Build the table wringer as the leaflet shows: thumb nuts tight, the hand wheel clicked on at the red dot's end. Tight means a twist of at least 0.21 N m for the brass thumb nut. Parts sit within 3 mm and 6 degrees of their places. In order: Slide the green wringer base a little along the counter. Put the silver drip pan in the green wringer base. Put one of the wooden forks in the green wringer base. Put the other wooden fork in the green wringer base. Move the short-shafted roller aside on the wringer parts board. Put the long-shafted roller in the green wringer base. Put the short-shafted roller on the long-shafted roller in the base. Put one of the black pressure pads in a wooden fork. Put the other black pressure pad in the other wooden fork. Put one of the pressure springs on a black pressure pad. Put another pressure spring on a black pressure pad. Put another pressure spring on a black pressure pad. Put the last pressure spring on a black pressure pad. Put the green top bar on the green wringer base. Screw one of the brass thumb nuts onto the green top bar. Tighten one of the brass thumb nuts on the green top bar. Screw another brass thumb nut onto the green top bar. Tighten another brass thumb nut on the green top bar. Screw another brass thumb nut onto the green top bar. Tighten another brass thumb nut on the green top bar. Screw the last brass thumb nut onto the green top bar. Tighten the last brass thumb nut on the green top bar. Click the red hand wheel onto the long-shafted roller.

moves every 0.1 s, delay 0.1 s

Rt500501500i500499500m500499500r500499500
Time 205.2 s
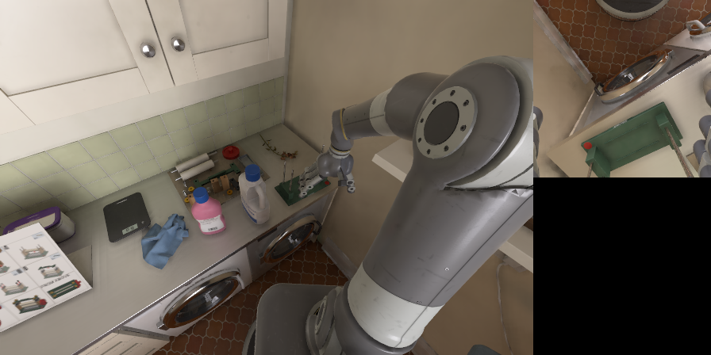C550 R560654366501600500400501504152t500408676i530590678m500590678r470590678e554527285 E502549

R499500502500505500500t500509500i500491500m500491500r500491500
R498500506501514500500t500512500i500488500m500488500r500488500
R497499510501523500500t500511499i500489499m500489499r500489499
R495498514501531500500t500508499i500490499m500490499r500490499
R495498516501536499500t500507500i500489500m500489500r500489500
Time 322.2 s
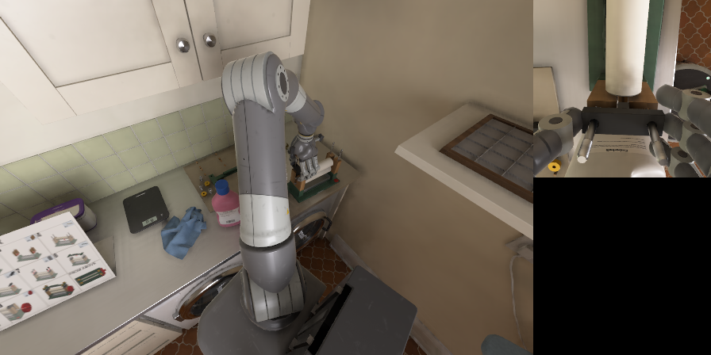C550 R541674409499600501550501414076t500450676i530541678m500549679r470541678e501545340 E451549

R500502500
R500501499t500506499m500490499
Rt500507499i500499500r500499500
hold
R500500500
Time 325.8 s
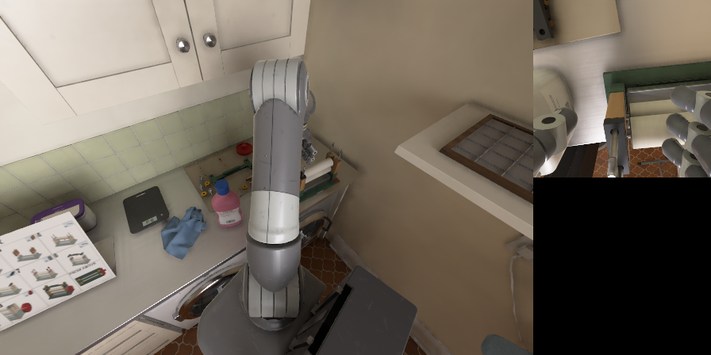C550 R534673424499600497586502550090t500443676i530555678m500556679r470555678e511549345 E451549

R471510527499462501500e505518517
R468511525499462501500
R466511521500462501500
R465512517500462501500
R464512511500462501500
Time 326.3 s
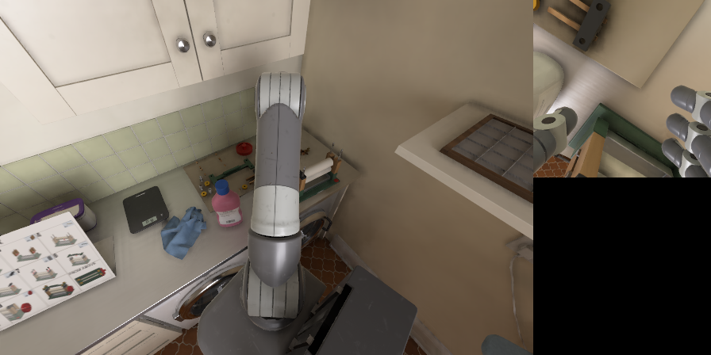C550 R517679436501600495529505596090t500443676i530555678m500556679r470555678e511559354 E451549

R463513506501462501500
R463515499501462501500
R465517492501463501500
R470520487502465502500
R476522485502469502500
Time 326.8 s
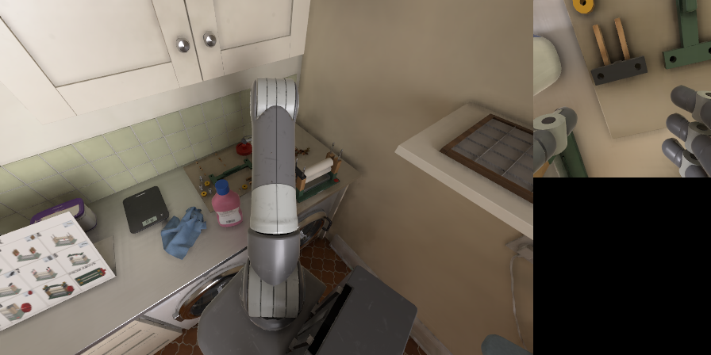C550 R499688435502600497458503591090t500443676i530555678m500556679r470555678e509561356 E451549

R486523489502481502500
R494521495501493501500
R499513498500498500500
R500504499
hold
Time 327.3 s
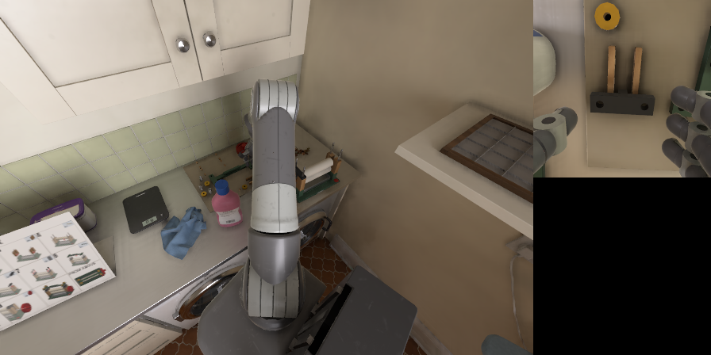C550 R495697432501600499442502581090t500443676i530555678m500556679r470555678e509563357 E451549

hold
R500510500
R500521501
R500524501
R501520500
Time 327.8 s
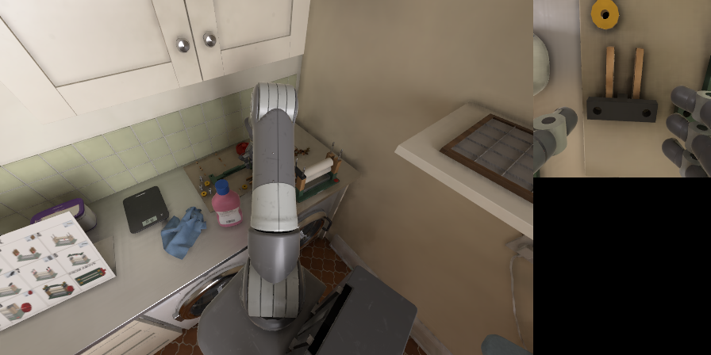C550 R495704432501600498442502582090t500443676i530555678m500556679r470555678e508567360 E451549

R501514499
R500508499
hold
hold
hold
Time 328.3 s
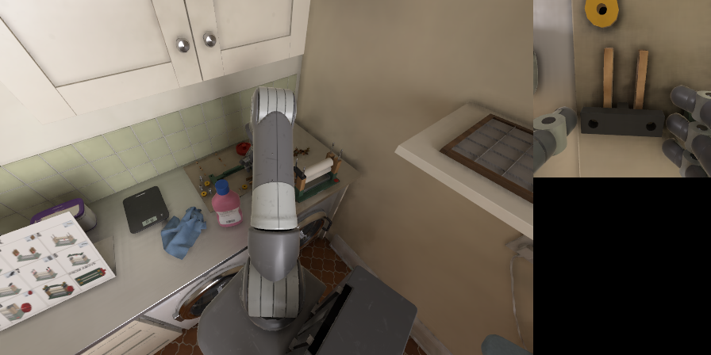C550 R495708432501600499442502581090t500443676i530555678m500556679r470555678e508569361 E451549

Rt500505499i500494500m500492499r500495500
R500500500m500490499
Rt500505500m500495500r500495500
Rt500505500i500495500m500496500r500495500
Rt500500501i500495500m500500501r500495500
Rt500511500i500495500m500494500r500495500
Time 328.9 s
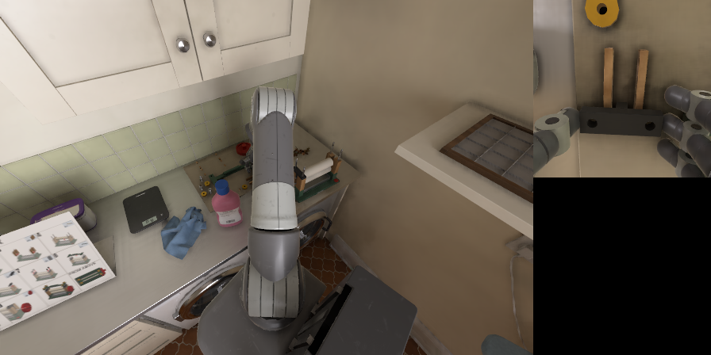C550 R495708432501600499442502581078t500447676i530548678m500549678r470548678e508569361 E451549

Rt500523497i500490499m500487499r500490499
Rt500533493i500486498m500482497r500486498
R500499500t500525495i500490499r500490499
R500496500t500520496i500492499m500476497r500492499
R499491501t500511498i500499500m500477498r500499500
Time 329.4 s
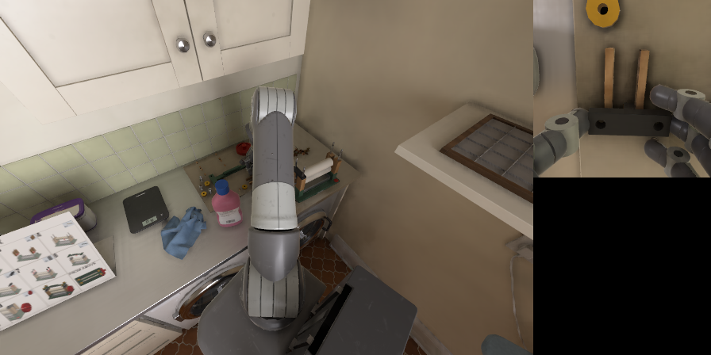C550 R495707432501600499442502582074t500458675i530534676m500555678r470534677e508569361 E451549

R499487501t500506499i500504501m500480499r500504501
R500481501t500503500i500506501m500482499r500506501
R500475500t500503500i500506501m500484499r500506501
R500479499t500503500i500504501m500486499r500505501
R500490499t500503500i500503501
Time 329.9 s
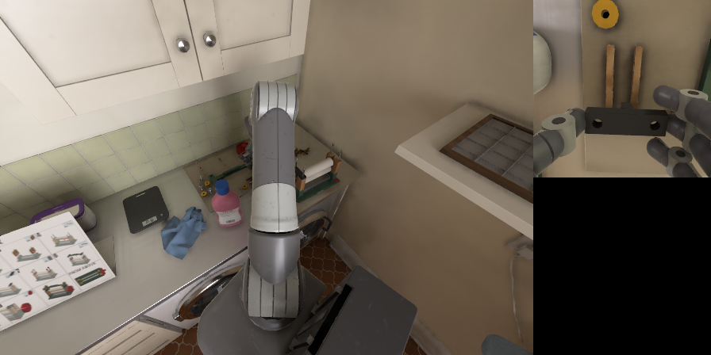C550 R495697432501600499442501581075t500453676i530539677m500552678r470540678e508563357 E451549

Ri500503500m500488499
R500500501t500503500i500502500m500489500r500502500
hold
R504497502m500491500
R512492507499500500500i500501500m500491499
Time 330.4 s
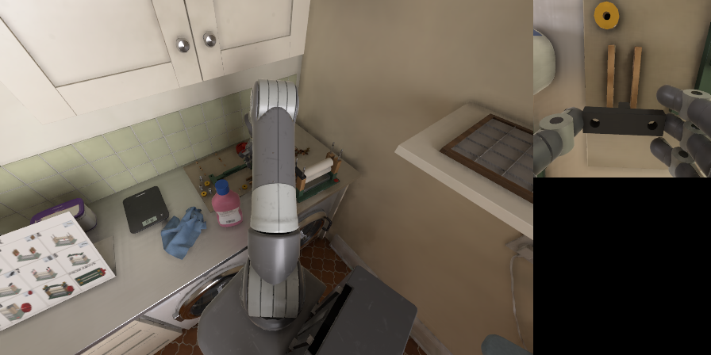C550 R496696433501600499442502581076t500451676i530542678m500550679r470542678e509563357 E451549

R523486511
R533480513499500500500t500505499m500490499e519500499
R540477510t500506499i500499500r500499500
R544475507t500507499m500490499
R544475504
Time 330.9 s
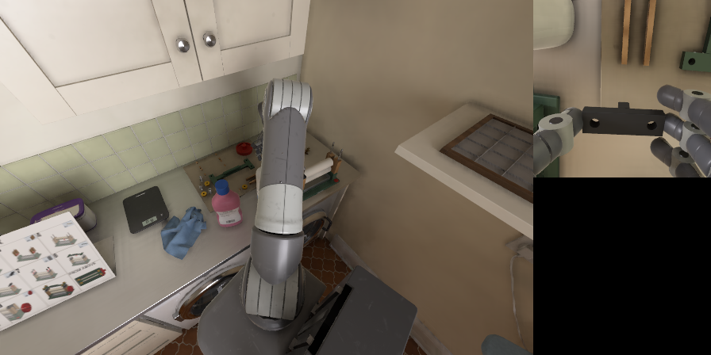C550 R514685438501600497442503581076t500451676i530542678m500550679r470542678e518562355 E451549

R544476502499501499500
R545477500500502499500t500506500
R545477499t500505500i500501500m500491499
R546476497500501500500r500501500
R545477496500502500500t500505500
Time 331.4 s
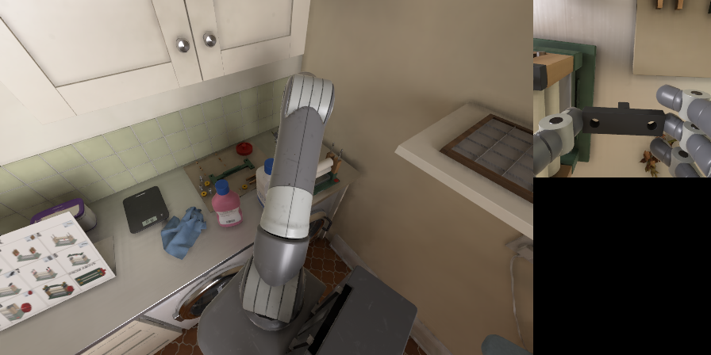C550 R539672438501600498444503583076t500450676i530542678m500549679r470542678e528558351 E451549

R545478496
R545477495500501499500t500506499i500499500m500490499r500499500
R545477495501502499500t500508499m500488499
R545479495501502500500i500498500r500498500
R546480496500502500500i500499500m500490499
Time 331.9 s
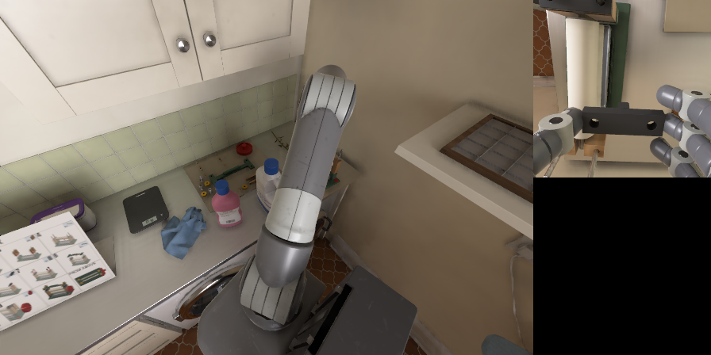C550 R564659436502600499446502584075t500451676i530541678m500549679r470542678e537556346 E451549

R548482498500502500500t500506500r500500499
R547487499501502500500i500501500m500491499r500501500
R545493499t500505500
R534502500501501499500
R517513501i500501500r500501500
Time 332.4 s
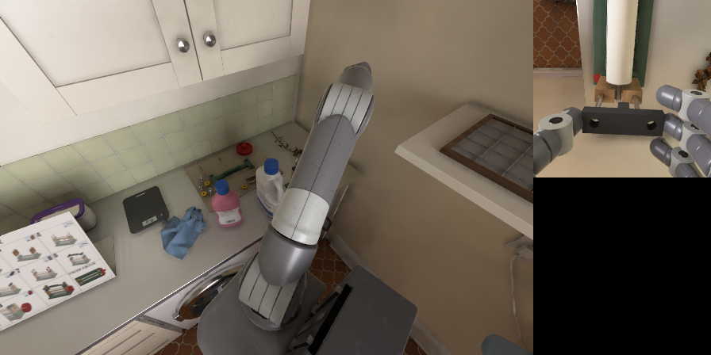C550 R588654435502600500449501586076t500450676i530541678m500549679r470542678e546562347 E451549

R504514501
R500506500t500507499r500499500
Ri500499500m500490499
Rt500508499
R499500500t500507499
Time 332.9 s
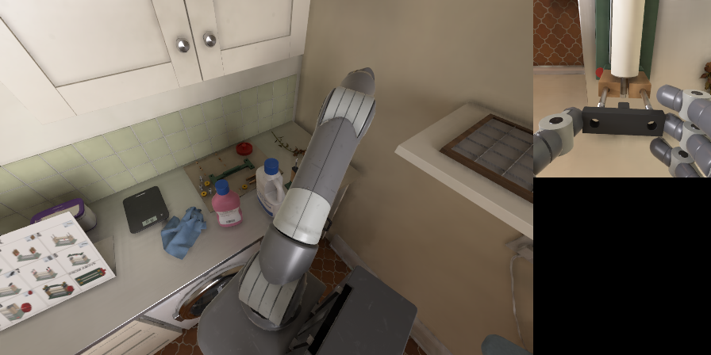C550 R590658435502600500449501586075t500451676i530541678m500549679r470542678e547564348 E451549

R499501500t500506499m500490499
R498502500t500505500i500501500m500491499r500501500
R498502500
R499502501t500504500
R500502500
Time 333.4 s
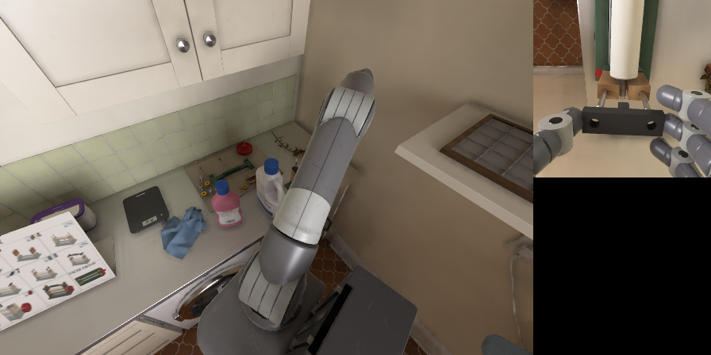C550 R589659436502600500449501586076t500450676i530542678m500549678r470542678e547564348 E451549

R500503500t500506499m500491499
R500503500t500508499i500499500m500490499r500499500
R500503500
hold
R500501499t500506500
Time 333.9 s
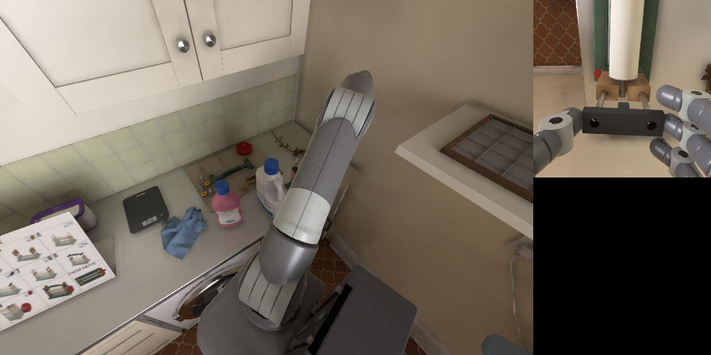C550 R589660436502600500449501586075t500451676i530541678m500549678r470542678e547564348 E451549

Ri500501500m500491499r500501500
Rt500505500
hold
R499502500
R499505500t500506499
R499507501t500507499i500499500m500490499r500499500
R500506501
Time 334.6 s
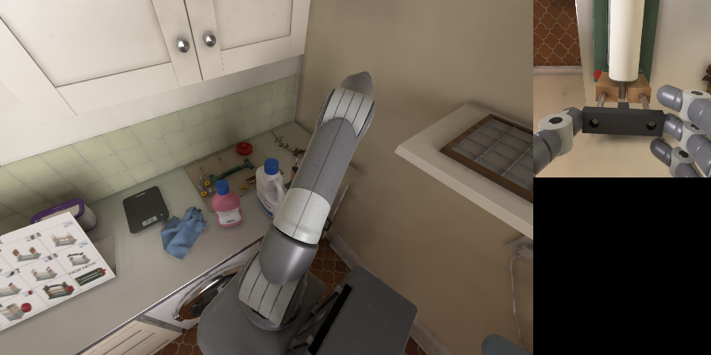C550 R589662436502600500449501586076t500450676i530542678m500549678r470542678e547565348 E451549

R500505500
R500503499
R500503499t500505500i500501500m500491500r500501500
R500503500
R500503500
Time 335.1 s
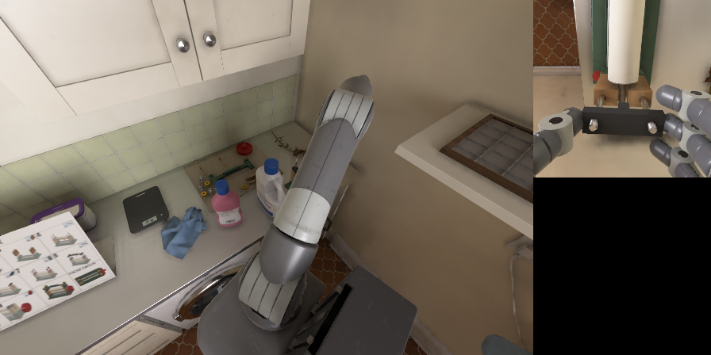C550 R589665436502600500449501586076t500451676i530541678m500549679r470542678e548565349 E451549

Rm500491499
Rt500507499i500499500m500490499r500499500
Rt500508499m500489499
Rm500490499
R500502500499500501500
R500506500t500506500
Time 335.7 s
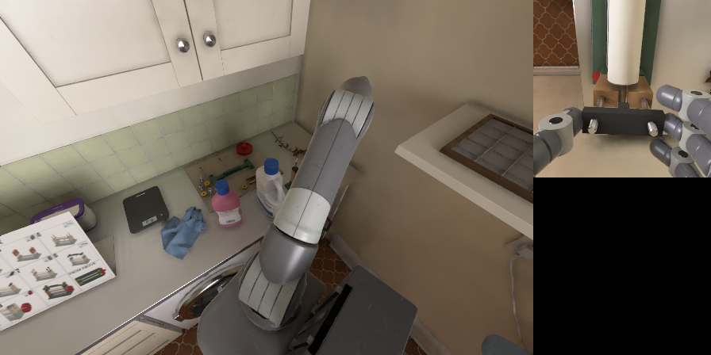C550 R589665436502600500449501586075t500451676i530541678m500549679r470542678e548566349 E451549

R500510500499500501500t500505500i500501500m500491499r500501500
R500513500
R500514500t500505500e506506501
R500511500
R500508500t500507499i500499500m500490499r500499500
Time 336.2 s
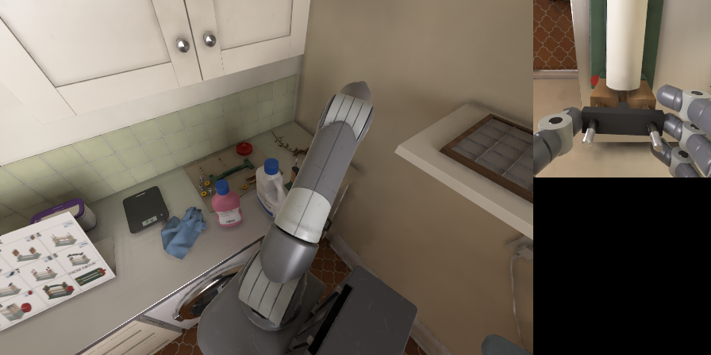C550 R589672436501600499449501586076t500450676i530542678m500549679r470542678e550570350 E451549

R499505500t500508499m500488499
R499504500t500509499m500489499
R500504499t500508499m500490499
R500503499t500507500
Rt500506500i500501500m500491499r500501500
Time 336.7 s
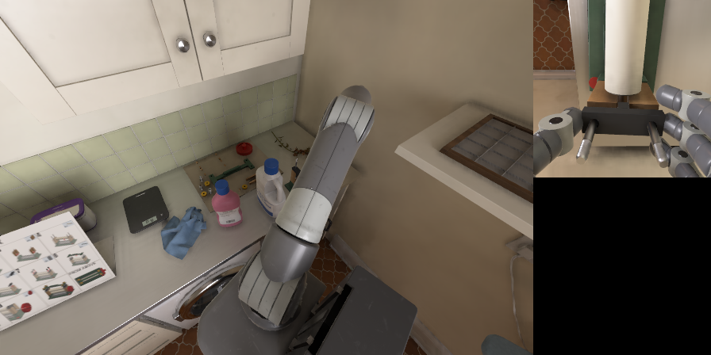C550 R589675436501600499449501586075t500451676i530541678m500549679r470541678e550570351 E451549

Rt500505500
hold
hold
R499505500501500499500t500506499
R499510500t500507499i500499500m500490499r500499500
R499507500
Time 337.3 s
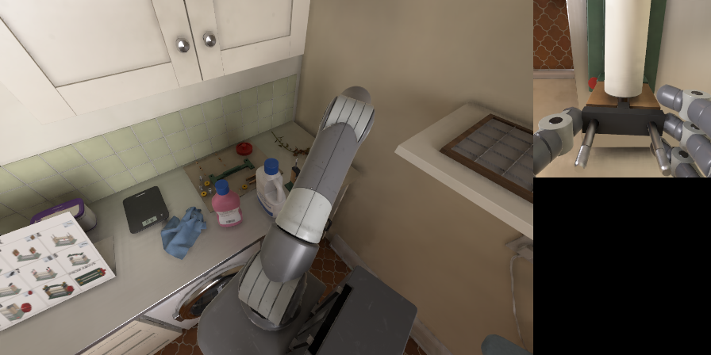C550 R589677436502600500449501586076t500450676i530542678m500549679r470542678e550570351 E451549

R500502500
Rt500504500i500501500m500492499r500501500
hold
Rt500503500m500494500
Rt500501500i500499500m500498500r500499500
Rt500499500i500501500m500501500r500501500
Rt500498500i500502500m500502500r500502500
Rt500497500i500504500m500503500r500504500
Rt500496500i500505500m500504500r500505500
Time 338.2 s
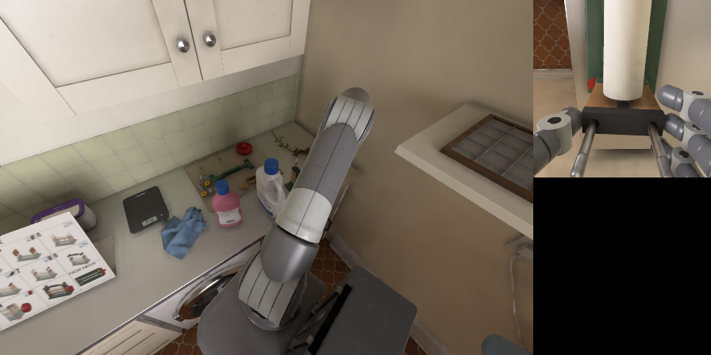C550 R589677436502600500449501586080t500448676i530543678m500551679r470544678e550571351 E451549

Rt500492500i500512500m500507500r500512500
Rt500495500m500504500
Rm500501500
Ri500503500
R500499500
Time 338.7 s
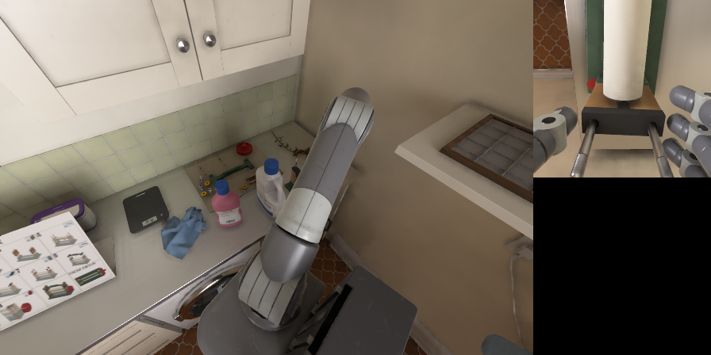C550 R589677436502600500449501586090t500443676i530555678m500556679r470555678e550571351 E451549

R500493500
R500487500
R500485499
R499488499
R500493500
